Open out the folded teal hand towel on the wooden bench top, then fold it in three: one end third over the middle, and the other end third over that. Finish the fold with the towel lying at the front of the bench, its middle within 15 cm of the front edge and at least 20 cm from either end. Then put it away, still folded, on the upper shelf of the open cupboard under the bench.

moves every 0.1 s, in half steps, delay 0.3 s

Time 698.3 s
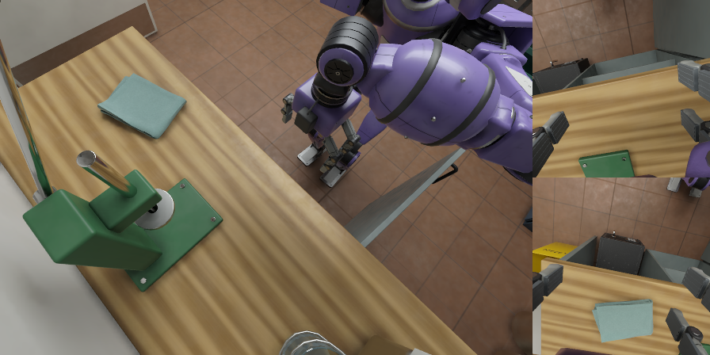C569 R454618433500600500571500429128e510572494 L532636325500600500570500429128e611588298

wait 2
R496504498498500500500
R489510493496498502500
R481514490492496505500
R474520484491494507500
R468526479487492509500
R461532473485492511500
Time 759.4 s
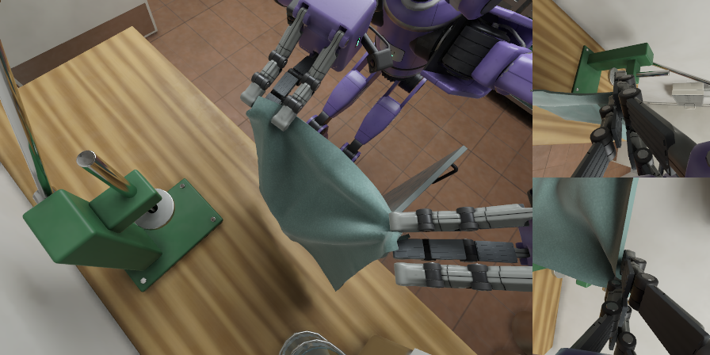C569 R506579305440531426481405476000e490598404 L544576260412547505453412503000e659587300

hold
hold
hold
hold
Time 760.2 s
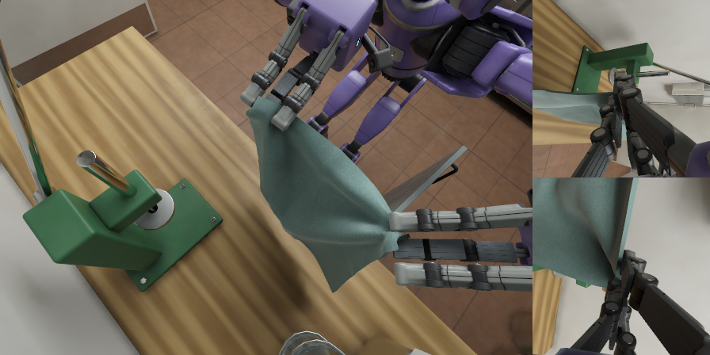C569 R506579305440531426481405476000e490598404 L544576260412547505453412503000e659587300

hold
hold
hold
hold
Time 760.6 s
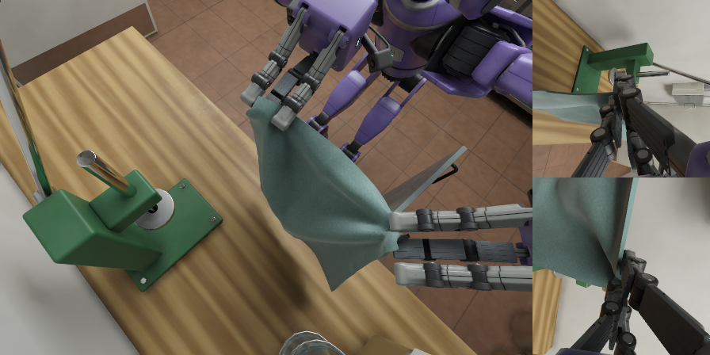C569 R506579305440531426481405476000e490598404 L544576260412547505453412503000e659587300

hold
hold
hold
hold
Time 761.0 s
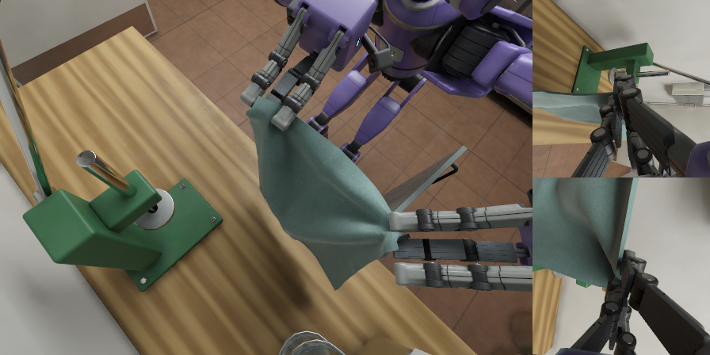C569 R506579305440531426481405476000e490598404 L544576260412547505453412503000e659587300

hold
hold
hold
hold
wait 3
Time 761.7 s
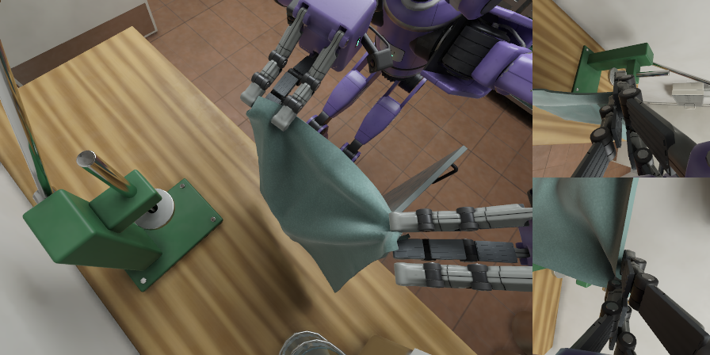C569 R506579305440531426481405476000e490598404 L544576260412547505453412503000e659587300

hold
R493498493498502502500 L493498493500498502500
R482496482 L486498483501496506500
R471494467496500502500 L473498470501494510500
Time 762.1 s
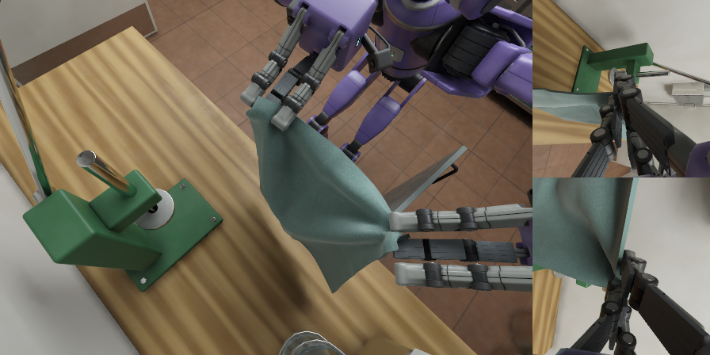C569 R506579305440531426481405476000e490598404 L544576260412547505453412503000e659587300

R458492454494500505500 L460496458499490512500
R446490443493500507500 L451496444499488516500
R440488437491500507500 L444496439500486518500
R436488434491500507500 L442496435500484520500e457504490
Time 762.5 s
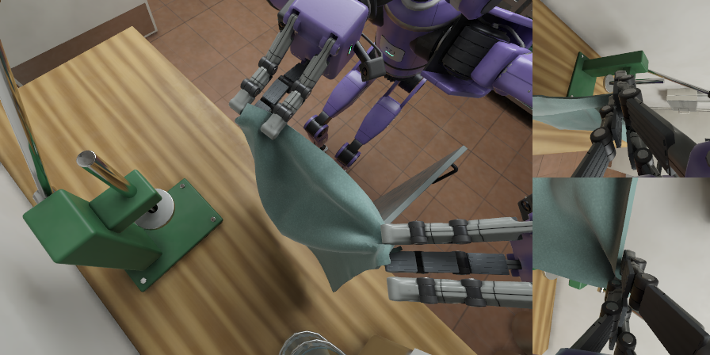C569 R500578298439528426483404478000e490599403 L538576254409541501459409501000e655588299

R435490432491500509500 L440494435498484520500e453502492
R436494434489500509500 L442498437498484520500
R436498436489500509500 L440500437498484518500
R434502436489502509500 L438502437496484518500
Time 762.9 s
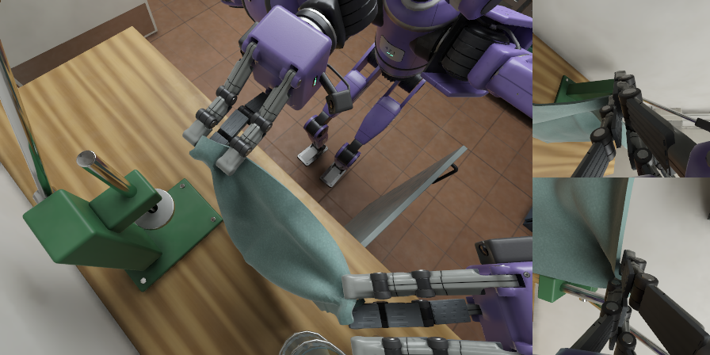C569 R486575284437520425487402484000e493600398 L526574240404528491472404497000e644588296

R436506436489502509500 L438506439496482516500
R440510439491502509500e522498476 L442510443498482516500
R447514447491502507500e522494478 L449514451497486514500
R460520464492502505500e516496482 L462524463497488510500
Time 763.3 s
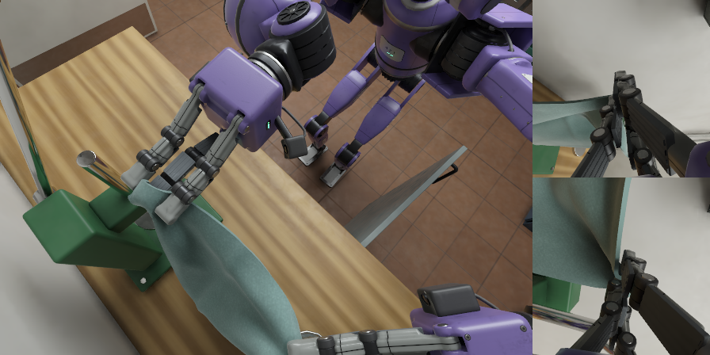C569 R474575271435512425492401491000e495602393 L514575228403517482483401497000e634591294

R476532476e507500493 L476532476499492506500
R491542495502500500500e494506505 L495542494
R509550509506500495500 L509548511500500498500
R524558524507500493500 L524558522501502494500
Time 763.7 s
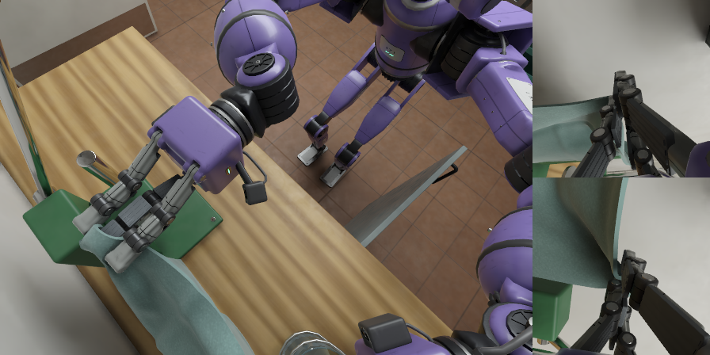C569 R464579261434505425496400496000e500602388 L504579219404509473492400497000e621596293

R535560533509500491500 L533560531501504490500
R540566540511500491500 L540566538503506488500
R544568542511500491500 L542566544505508486500
R546568544511500489500 L544568544505508486500
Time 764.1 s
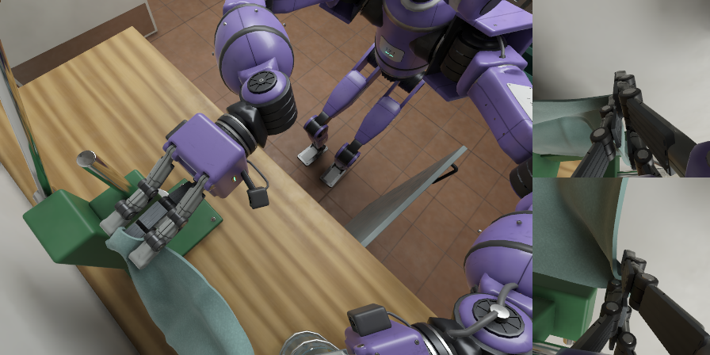C569 R468592265434512426492401491000e496606392 L508593222405512473488401497000e631601291

R546568544511500489500 L544568544503508486500
R546568544513500489500 L546568544502508484500
R546570546513500489500 L544568544504508484500
R546570546513500489500 L544568544504508484500
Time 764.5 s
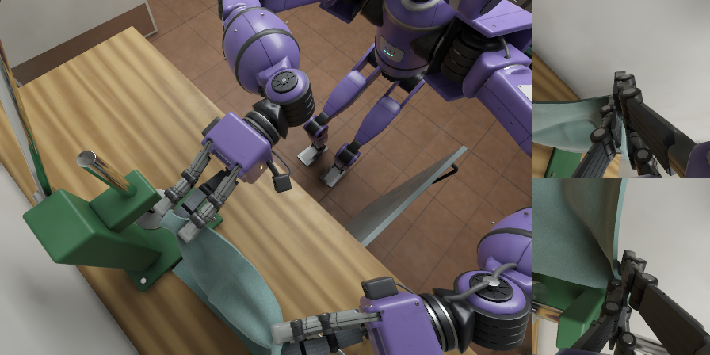C569 R476605273436521426486402485000e491609397 L516605231405521477479402495000e642601292

R544568546513502491500 L544568544505508486500
R546568544511500491500 L544566544503506486500
R548568544511500491500 L546568544503506486500e541494514
R546568546511500489500 L546566546503506486500
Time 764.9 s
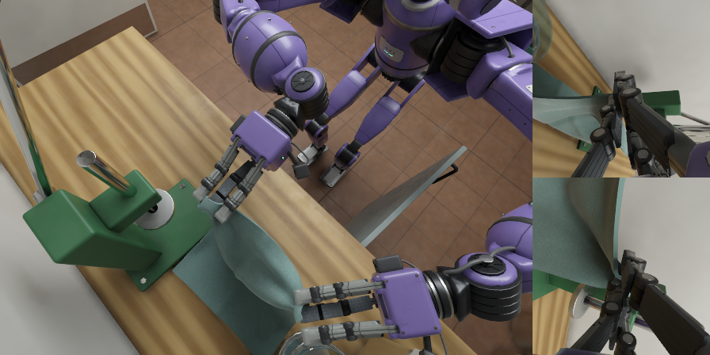C569 R488622285438533429478406475000e487615402 L527622242407533483467406494000e657602295

R546568546511500491500 L546564546503506488500
R548570546511498491500 L546568546503504488500
R548568546511498491500 L546568546503504486500
R548566546509500491500 L545566548501506486500
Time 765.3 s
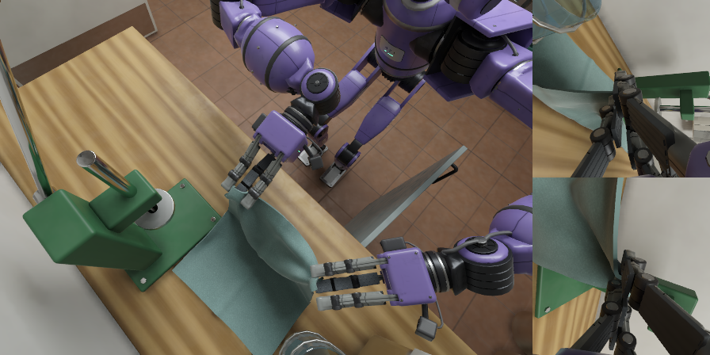C569 R497634294440541431473409469000e486618404 L536635250410541487459409494000e665601297

R548566546509500491500e498522502 L547566548501504488500
R548568546511498491500 L547566548503504488500
R546566546511498493500 L546562546503504488500
R544560542509498493500 L542558542503504488500
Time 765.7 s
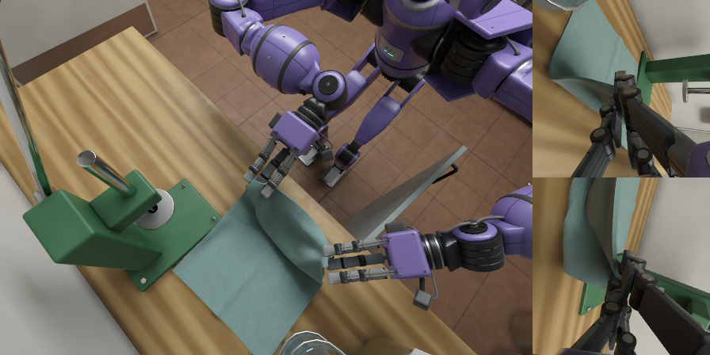C569 R508651305444550434467414462000e484625407 L548651262414551490450414494000e676602302

R540554536509500493500 L538552539501504490500
R533544531507500493500 L531544533501502490500
R529536527506500495500 L527536528501502492500
R524532524506500495500 L525530526501500494500
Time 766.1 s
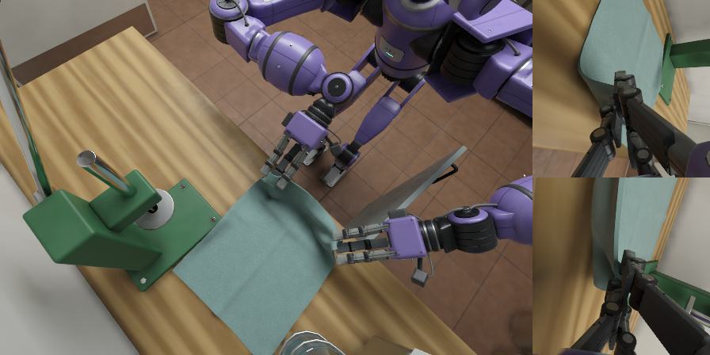C569 R517662314448557436464418456000e484630407 L556662270418557492443418495000e681603305

R524528520506500495500 L522526524501500494500
R520522518506500495500 L520522520501502494500
R518520516e502492496 L518520516501502494500
R513514513502500498500e500476496 L511514511
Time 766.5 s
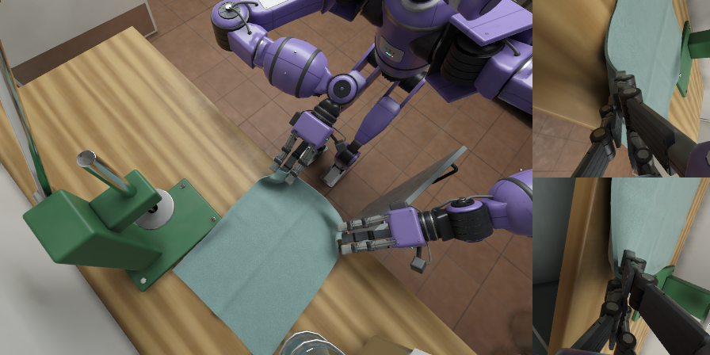C569 R523670319450561439461421453000e485635406 L562670277421561493439421494000e685603307

R507508507e502480496 L507508507500500498500
R502504504 L504506504
hold
R500500500502500500500
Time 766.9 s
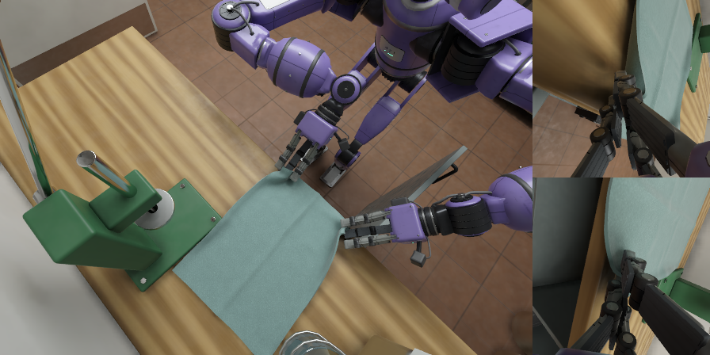C569 R526674323451563440460423451000e486634405 L565674280423564494436423494000e686602309

R500500500
hold
hold
R500500500500500500540 L500498500500500500540
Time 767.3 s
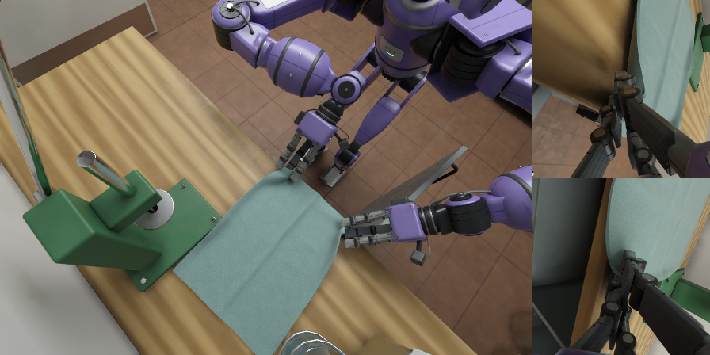C569 R527674323451564441459423450000e486633405 L566674280424564494436423494000e686602309

R500498500
R500496502 L502496500
R500496504 L504494500
R500496504 L504492500
R502494502 L504494500
R502494502 L504496498
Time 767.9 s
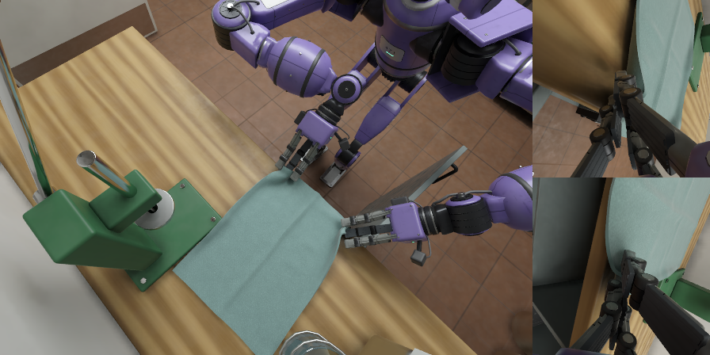C569 R527674323451564441459423450000e486633405 L566674280424564494436423494011e687602309

R502494504 L504494498
R502494504 L506494497
R503496506 L510494501
R507502511e498492500 L518498500
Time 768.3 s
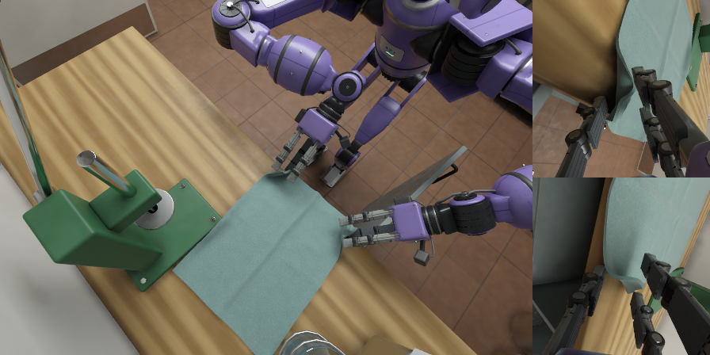C569 R527673324451564441460423450040e486632405 L566673280423564494436423494040e688602310

R512508519e500486498 L524502502
R518510522e501484494 L534508503
R521514526e501488494 L541510504498500500500e531504527
R521514528e503486492 L541510504496502500500e531508527
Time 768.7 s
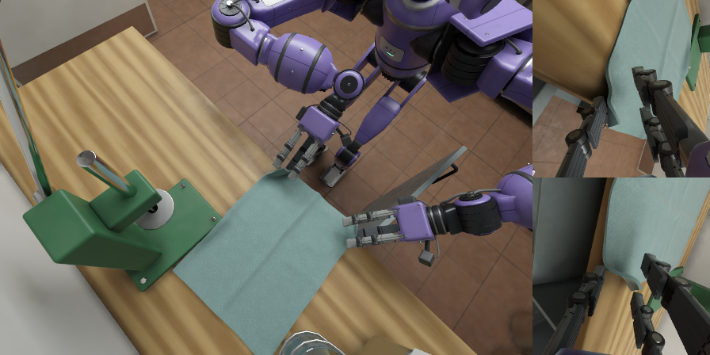C569 R528672325451564441459423450040e485631405 L569672280424564494436423494040e690602312

R521510526e503478490 L537506507492504499500e529506527
R518506520e505476487 L533500507482512496500
R514500517e505478489 L527494510469522495500
R511494513e503478492 L521488512457528494500
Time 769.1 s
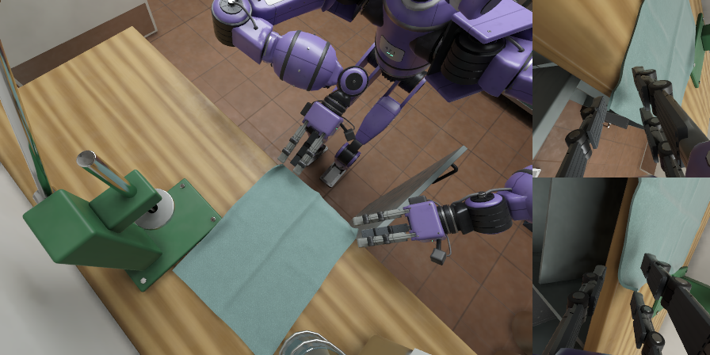C569 R532675331451564440460423451040e486628404 L577673281423564493436423496040e696602317

R511488511e505470489 L517484512451532493500
R509488509e505472491 L513484513449534491500
R509486505e503474494 L509482513449534491500
R504486504e504468496 L503482512451534491500
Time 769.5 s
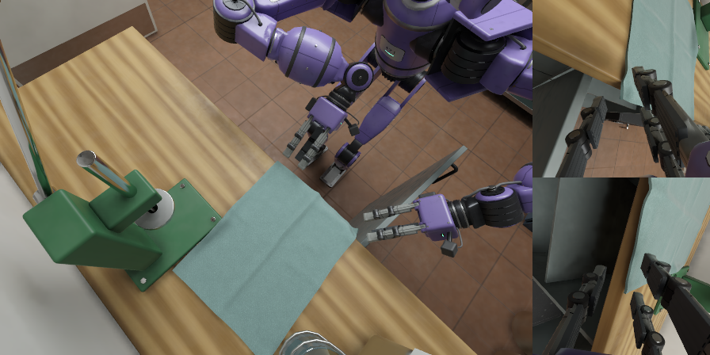C569 R535675335451564440460423451040e487623401 L583672283424564490435427522040e701602323

R502486502e502468498 L499484510451536491500
R502484500e500476500 L493484511451536489500
R502482500 L491484511453534488500
R500482500 L491484511455534488500
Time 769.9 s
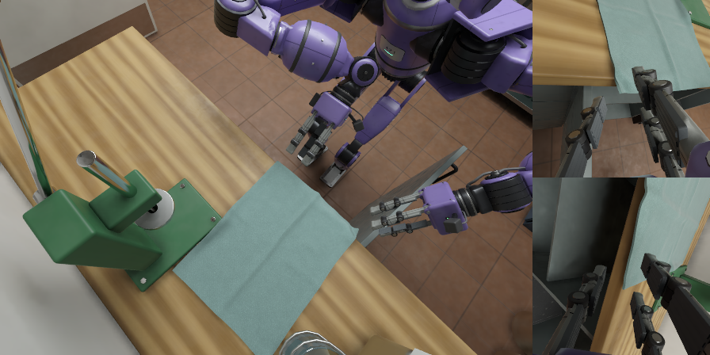C569 R537672336451564440460423451040e488617400 L585668285426565484442449563040e705602327

R500486500 L495486509457530488500
R500490498 L495488507467522491500
R500494498 L496492504480516496500
R500496500 L498496502490508499500
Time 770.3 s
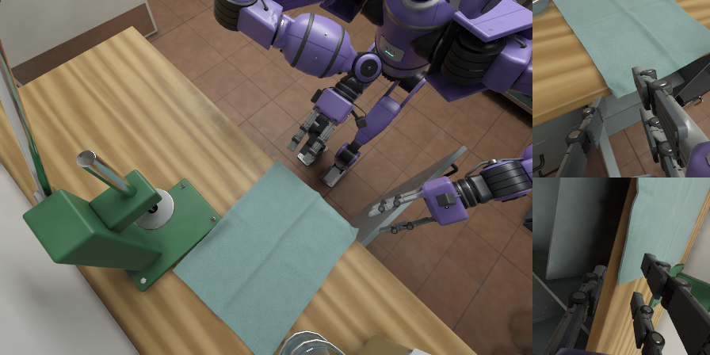C569 R537668336451564441459423450040e489613400 L584665288427565480460482590040e705602328

R500498500
hold
hold
R500496500 L500496500e498490500
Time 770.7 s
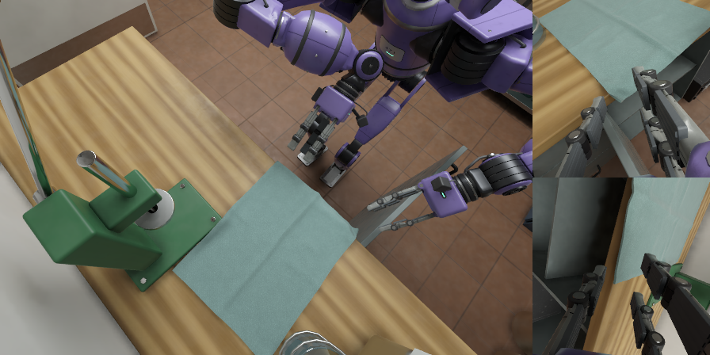C569 R537667336451564441459423450040e489612400 L583663289427564478471500596040e705601329

R500484500e495514507 L500484500e490456501
R500468500e495516511 L500468500e484424501
R500456500e497502512 L500454500500500500500e484412503
R500444500498500500500e499488512 L500444500e486414505
